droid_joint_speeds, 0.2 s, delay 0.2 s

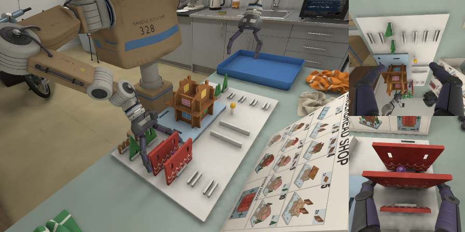R joints 90 69 -129 121 -13 -44 -158, 433 -376 63, 67 0 -74, 0 -100 0, 126, tips 0 -76 145, 0 76 145. L joints 117 24 -115 86 -57 33 -20, 452 139 231, 0 -34 -94, 100 0 -1, 100, tips 0 59 146, 0 -58 146. Torso joints 514. Base. Camera 736 -660 528, -52 60 -61, 78 62 -7

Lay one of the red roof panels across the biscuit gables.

[0.00, 0.00, 0.00, 0.00, 0.00, 0.00, 0.00, 0.02, 0.000, 0.020, 0.002, 0.000, 0.000, 0.000, 0.00, 0.00, 0.00, 0.00, 0.00, 0.00, 0.00, 0.21, 0.000, 0.000, 0.000, 0.000, 0.000, 0.000, 0.000, 0.000, 0.000, 0.00]
